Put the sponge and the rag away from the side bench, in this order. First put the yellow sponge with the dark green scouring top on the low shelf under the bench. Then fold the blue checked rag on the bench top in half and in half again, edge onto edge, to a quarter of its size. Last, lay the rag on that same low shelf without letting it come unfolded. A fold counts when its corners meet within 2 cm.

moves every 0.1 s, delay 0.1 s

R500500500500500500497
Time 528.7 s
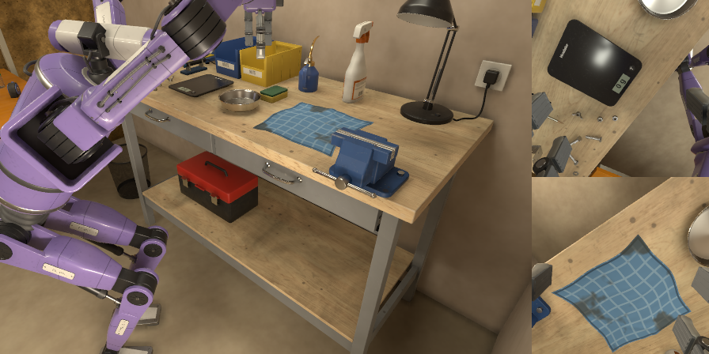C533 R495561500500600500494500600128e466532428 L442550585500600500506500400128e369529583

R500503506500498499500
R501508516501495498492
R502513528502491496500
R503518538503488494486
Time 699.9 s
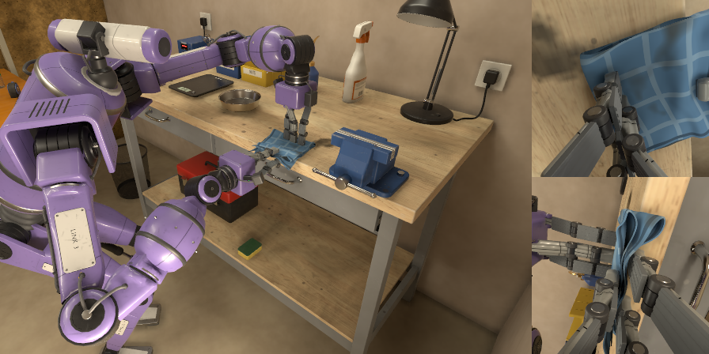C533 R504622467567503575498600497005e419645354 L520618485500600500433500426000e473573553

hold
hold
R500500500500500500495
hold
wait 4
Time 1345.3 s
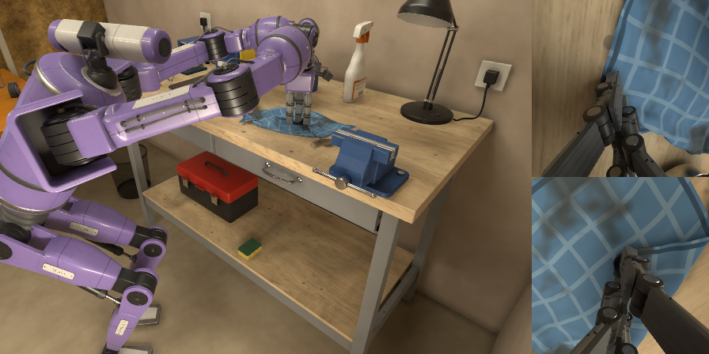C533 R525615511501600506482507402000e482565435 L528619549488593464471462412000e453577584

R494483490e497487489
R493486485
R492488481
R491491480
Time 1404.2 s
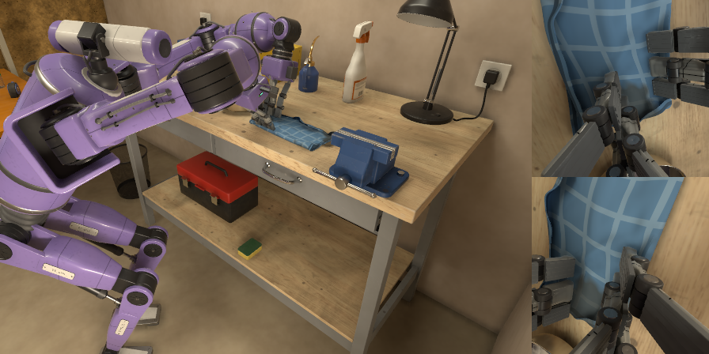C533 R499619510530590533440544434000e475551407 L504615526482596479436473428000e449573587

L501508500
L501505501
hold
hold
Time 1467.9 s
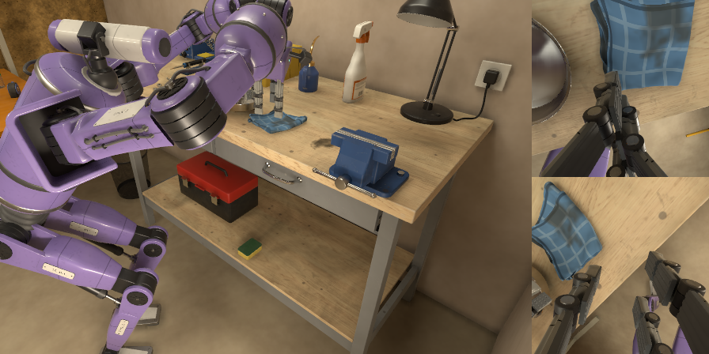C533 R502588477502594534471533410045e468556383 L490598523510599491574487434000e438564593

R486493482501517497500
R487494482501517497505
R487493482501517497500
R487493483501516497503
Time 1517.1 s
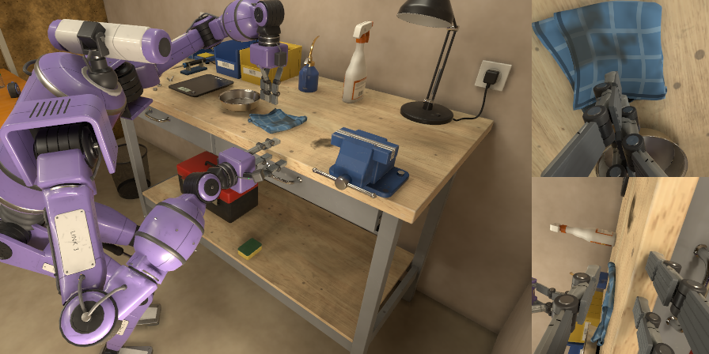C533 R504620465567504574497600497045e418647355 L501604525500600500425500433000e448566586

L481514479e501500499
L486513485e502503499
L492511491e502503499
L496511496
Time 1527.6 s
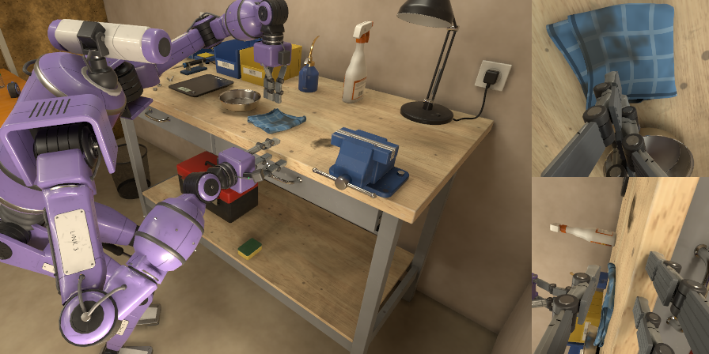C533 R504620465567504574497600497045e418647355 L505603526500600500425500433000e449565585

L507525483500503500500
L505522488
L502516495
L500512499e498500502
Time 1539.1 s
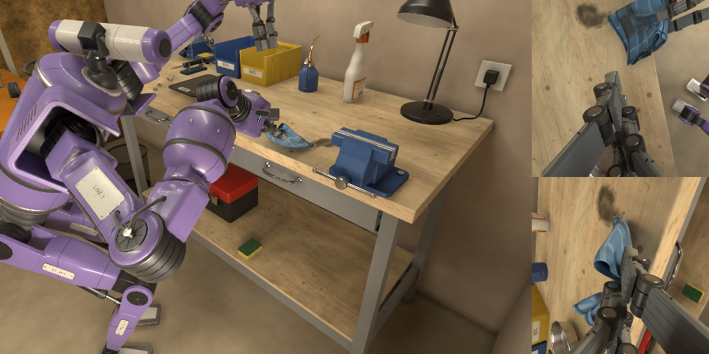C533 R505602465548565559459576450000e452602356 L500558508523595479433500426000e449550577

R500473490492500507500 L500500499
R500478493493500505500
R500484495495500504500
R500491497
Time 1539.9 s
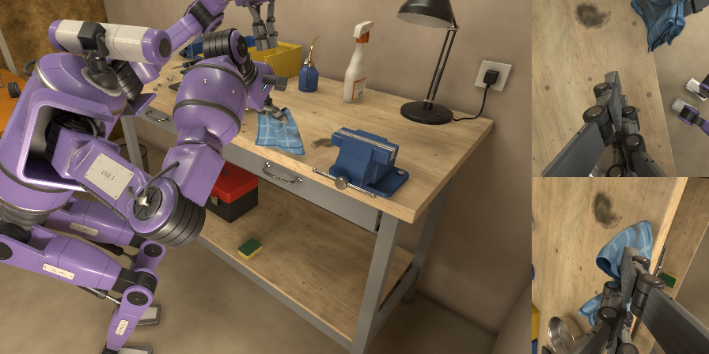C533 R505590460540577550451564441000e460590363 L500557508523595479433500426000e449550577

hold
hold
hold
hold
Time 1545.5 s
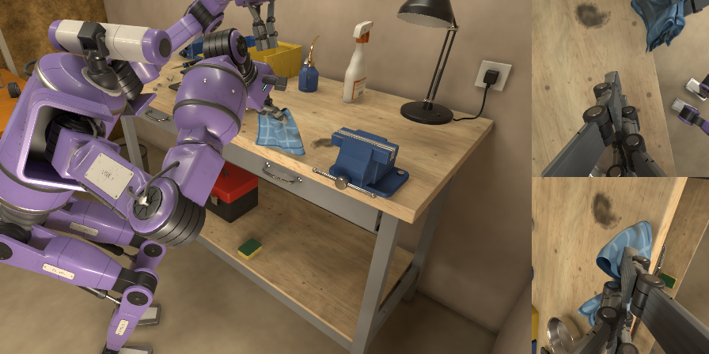C533 R505590460540577549451564440000e460590363 L500558508523595479433500426000e449550577

R491500475496501504500
R490501470495502505500
R490505468495502505500
R490511469495502504500
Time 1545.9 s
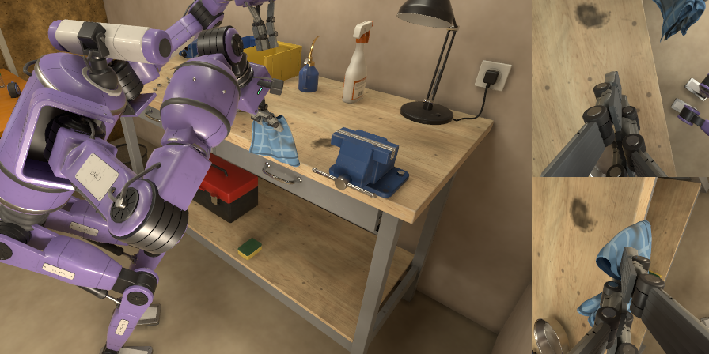C533 R501591448537582543446557438000e454587357 L500557508523595479433500426000e449550577

R491521474496502504500
R492533480496502503500
R495541487
R498545494
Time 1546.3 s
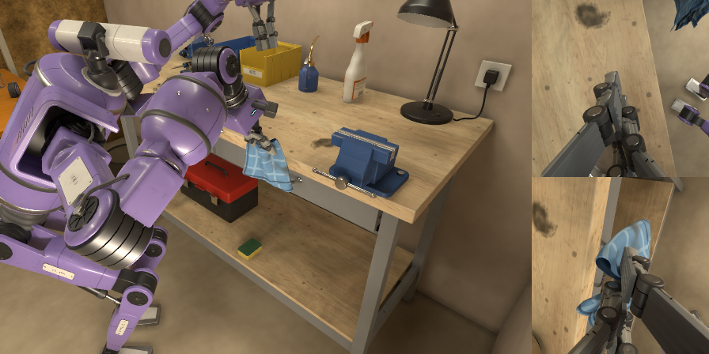C533 R497602438534586537442551436000e443586349 L500558508523595479433500426000e449550577

R498547498e480503489
R498547498501500500500e480502490
R499546498
R499546499
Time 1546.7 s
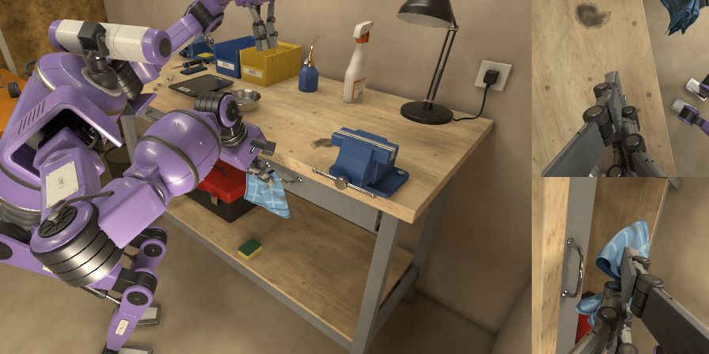C533 R497623437534586538442551437000e434588343 L500557508523595479433500426000e449550577

R499547499
R498547499500500499500
R498547499501500499500 L500500500
R498547498
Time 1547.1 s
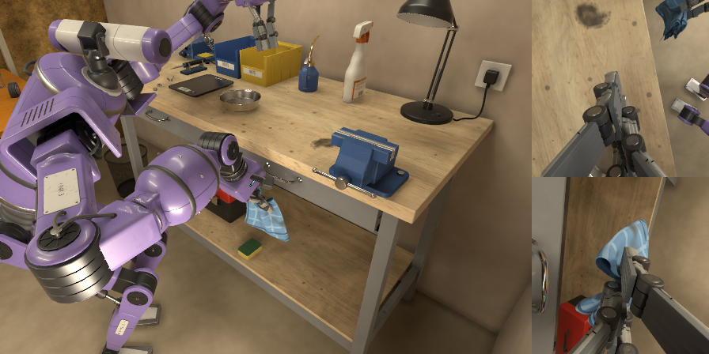C533 R496644436535586538442551437000e430595342 L500558508523595479433500426000e449550577

R499547498
R499545499500500499500
R499537499e497518501
R499527499
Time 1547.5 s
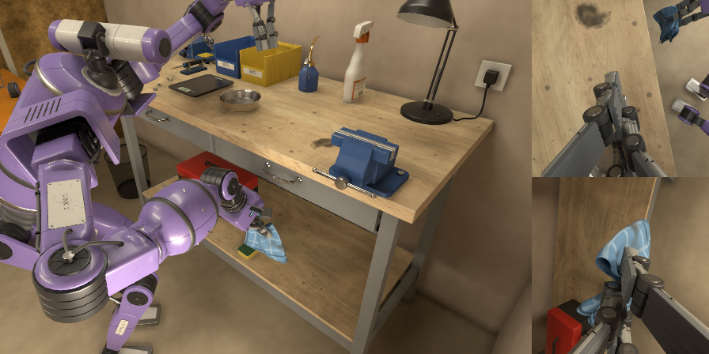C533 R495664436535585539443552437000e428605341 L500558508523595479433500426000e449550577

R499514500
R499505500
hold
hold
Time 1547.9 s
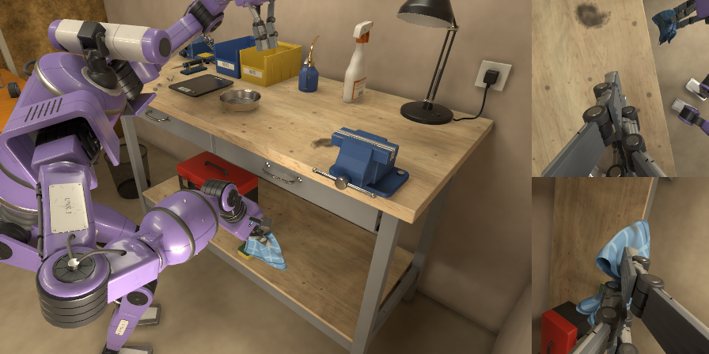C533 R495670436535585539443553437000e427609342 L500558508523595479433500426000e449550577

hold
hold
hold
R500502500e499506500 L500502500
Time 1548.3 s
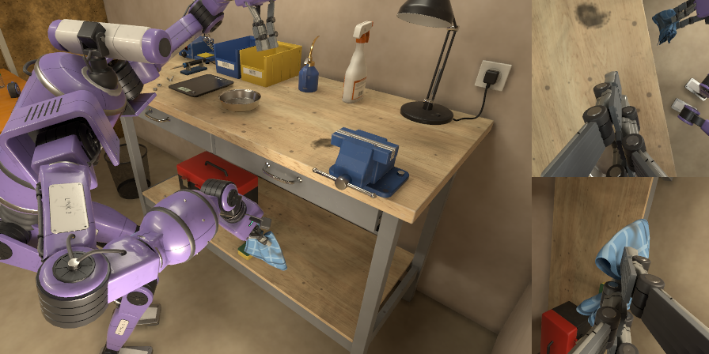C533 R495670436535585539443553437000e427609342 L500558508523595479433500426000e449550577

R500508500e496523501 L501509500e511518497
R500517500e495539502 L502517500e520534494
R501524500500500501500e495547503 L503525500500500501500e522540493
R501526500e495547504 L502527500e515535497
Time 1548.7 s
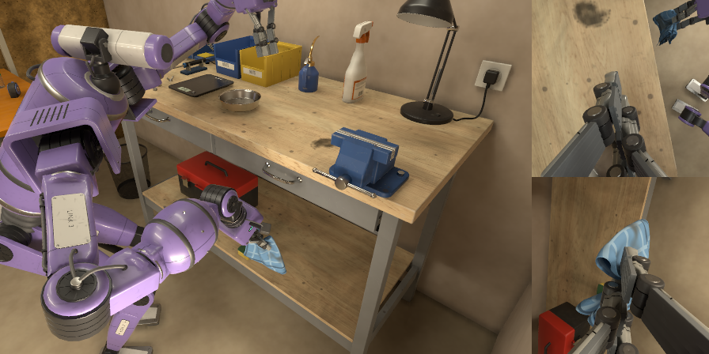C533 R495675435535585539442552437000e426618342 L500563508523595479433499426000e454558576

R501521500e497537502 L500521500e508523499
R500519500e498533502 L499518500e504518501
R500518500e498532502 L499517500e504517501
R500516500e499531502 L500517500e504516500
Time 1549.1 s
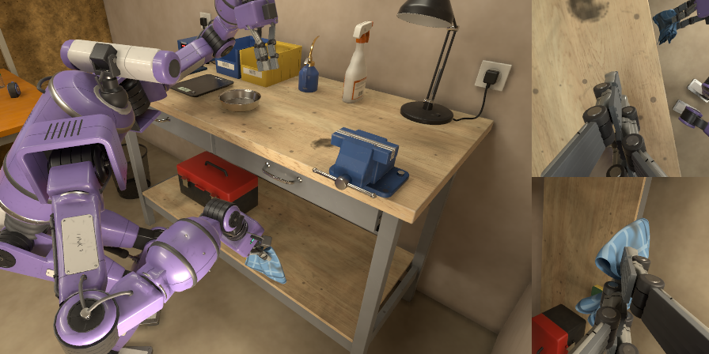C533 R495685435535585539442552437000e424636343 L500573508522595479433499426000e458570576

R500516500e499532502 L500516500e504516500
R500516500e499535503 L499515500e504516501
R500511501500500499500e500534504 L498510500e504514499
Re500525504 L498503500e502507498
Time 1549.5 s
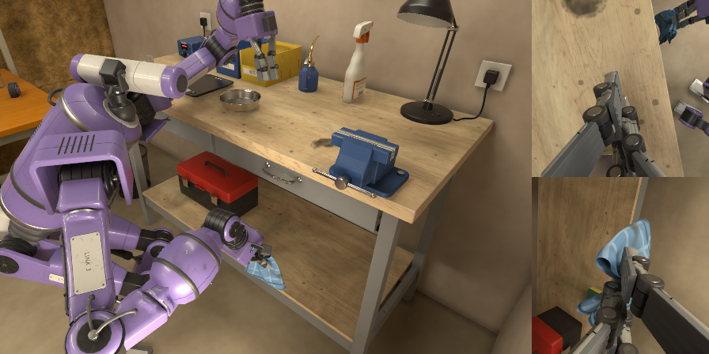C533 R495692435535585539442552437000e424651345 L500580508522595479433499426000e460578576

R500499500 L498499500
L498499500500500499500
R500501500
hold
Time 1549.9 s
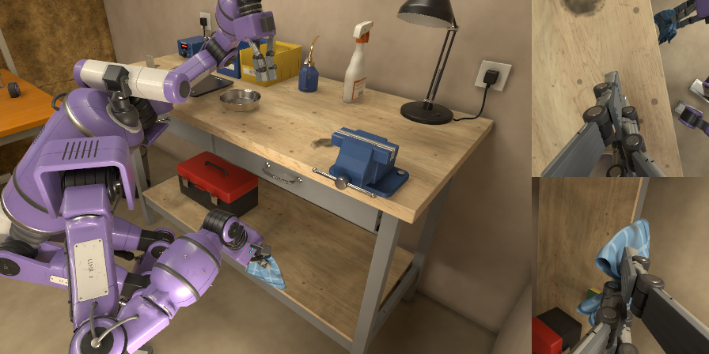C533 R495692435536585539443553437000e424657346 L499580508523595479433500426000e460579576

hold
hold
hold
hold
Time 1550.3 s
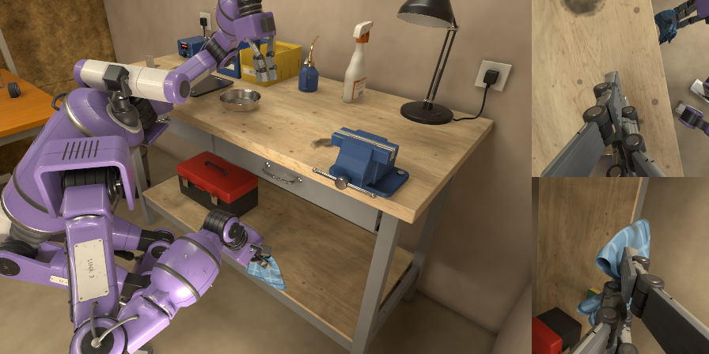C533 R495692435535585539443553437000e424657346 L500580508523595479433500426000e460580576

hold
hold
hold
hold
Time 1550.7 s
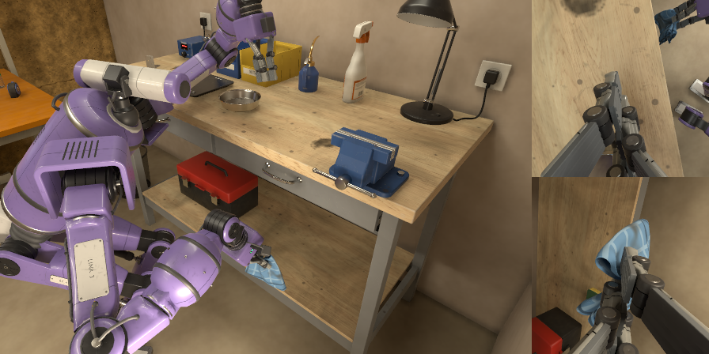C533 R495692435535585539443553437000e424657346 L500580508523595479433500426000e460580576

hold
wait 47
R504506508501500499500
R508514518502500498500
R511521526503500498500
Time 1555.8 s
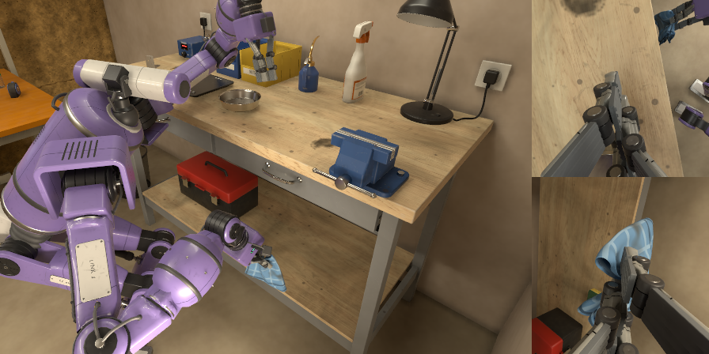C533 R497694438536584540443554438000e424658347 L499580508523595479433500426000e460580576

R514525531503500498500
R515527534503500497500
R515527535503500496500
R514527535504500496500
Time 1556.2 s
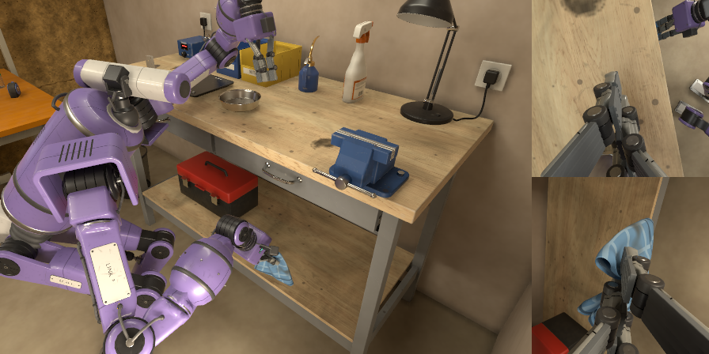C533 R503705452539581543445558440000e429672357 L500580508523595479433500426000e460580576

R514527535504501497500
R515527535503501497500
R515527534503500497500e506522529
R515527534504500496500e505519528
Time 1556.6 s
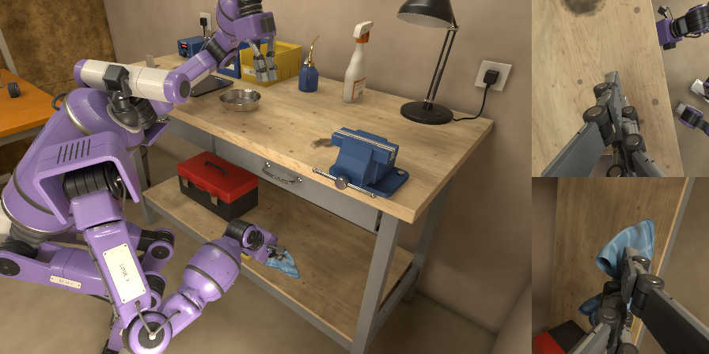C533 R509717468543577547448564443000e432684371 L500580508523595479433500426000e460580576

R515527534504500496500
R516526535503500497500
R516526534503501497500
R517523534504501496500
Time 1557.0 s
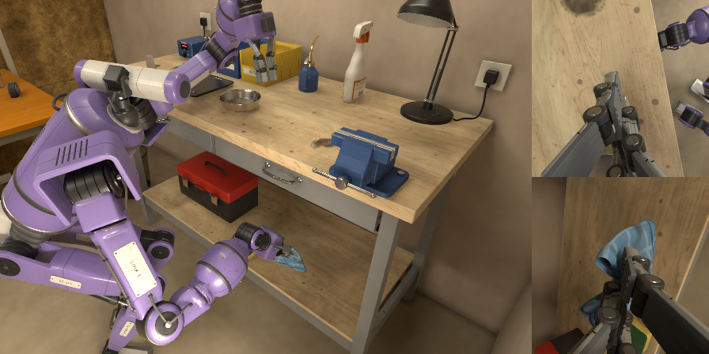C533 R516729483546573551451569446000e435693384 L500580508523595479433500426000e460580576

R518521534504500496500
R518517533503500497500e510506530
R518514531503500497500e511503528
R519512530503500497500e510503529
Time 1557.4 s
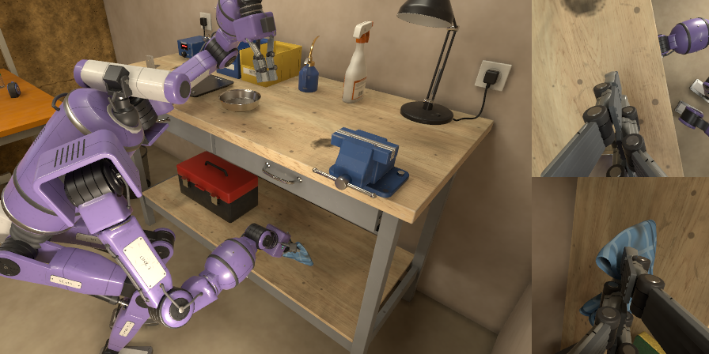C533 R524738498549568555455574450000e438697399 L500580508523595479433500426000e460580576

R520511529503501497500e511502530
R521509530504501497500
R521509530504500497500
R520509530503500497500
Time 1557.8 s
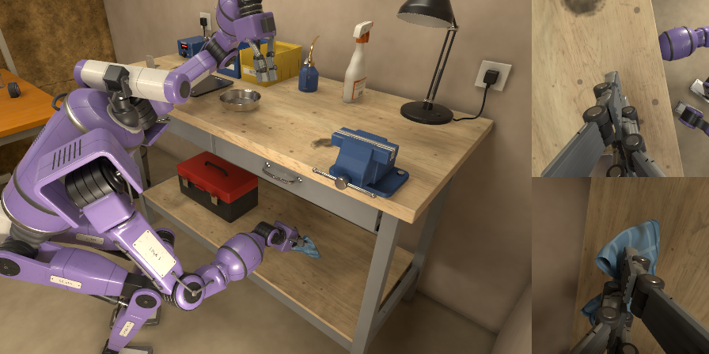C533 R533743512552562558458578454000e443698412 L500580508523595479433500426000e460580576

R520509529503501497500
R516508524502501497500
R512506517502500498500
R507503508
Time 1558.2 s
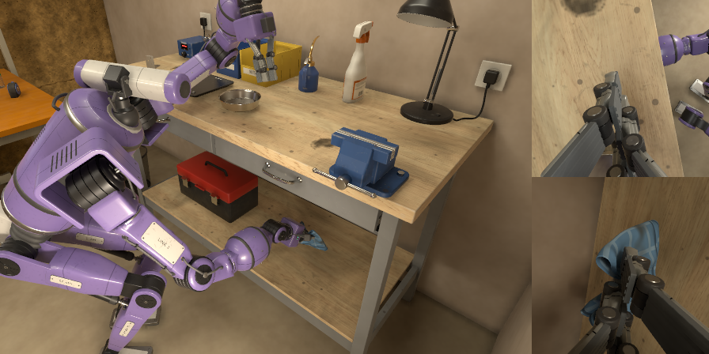C533 R541746524555558560461582457000e448696426 L500580508523595479433500426000e460580576

hold
hold
R500500500500501500500
R500500500
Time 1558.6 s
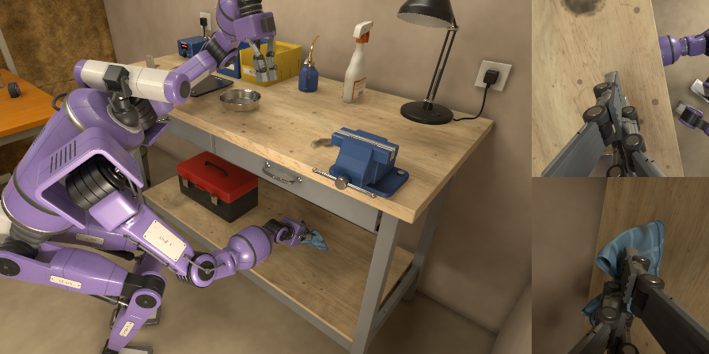C533 R542747525555557561461582458000e450695429 L500580508523595479433500426000e460580576

hold
hold
hold
hold
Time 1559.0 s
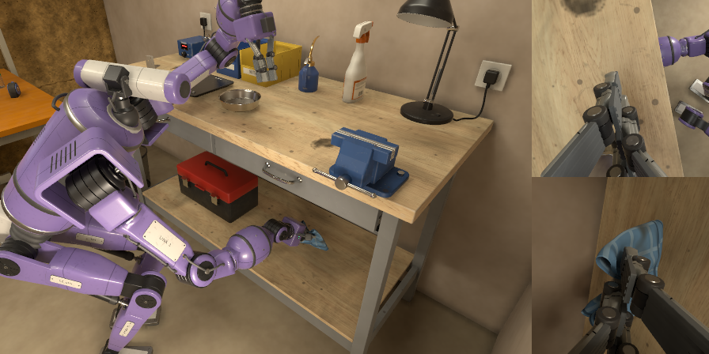C533 R542747525555557561461582458000e449695429 L500580508523595479433500426000e460580576

hold
hold
hold
hold
hold
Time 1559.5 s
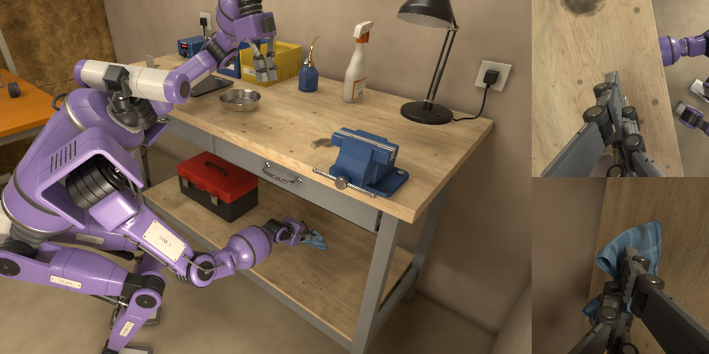C533 R542747525555557560461582458000e449695429 L500580508523595479433500426000e460580576

hold
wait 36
R498505498
R496510495
R493515492
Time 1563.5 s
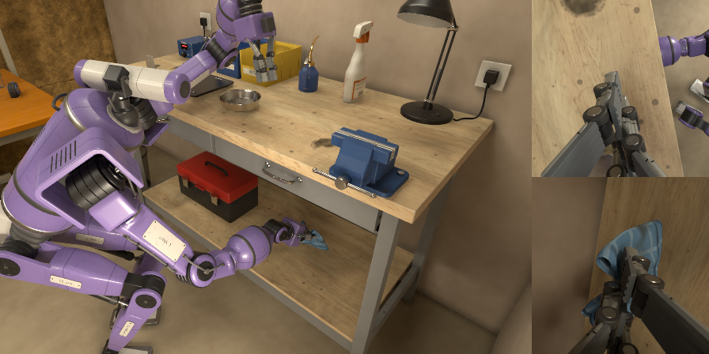C533 R542748525555557560461582458000e449695429 L500580508523595479433500426000e460580576

R492518491e496503492
R490520490
R491519490
R491519490
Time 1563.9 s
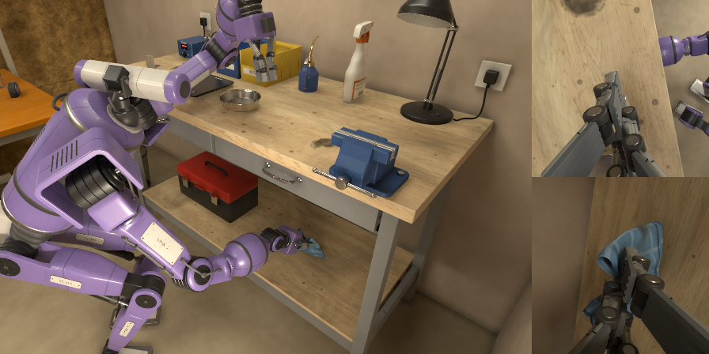C533 R538755521555557560461582458000e447697426 L500580508523595479433500426000e460580576

R491518489
R490517489
R490516490
R490517490
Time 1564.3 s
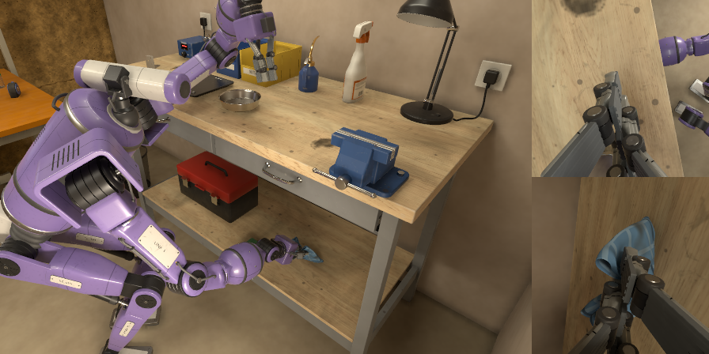C533 R534763516555557560461582458000e443699423 L500580508523595479433500426000e460580576

R491516490
R492515491
R492513492499500501500
R493513492
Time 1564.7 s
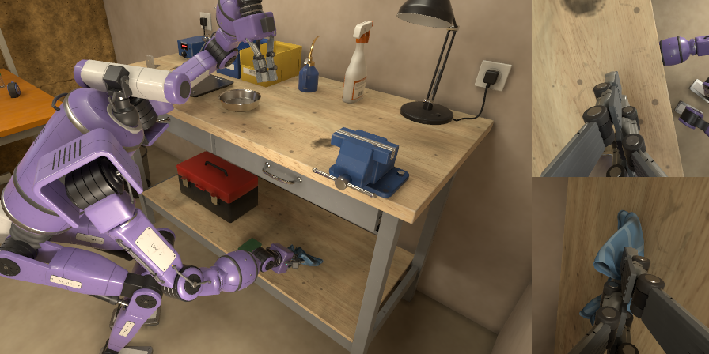C533 R530770512555557561461582458000e440701421 L500580508523595479433500426000e460580576

R493512492499500501500
R493512492
R494511493499500501500
R495510494
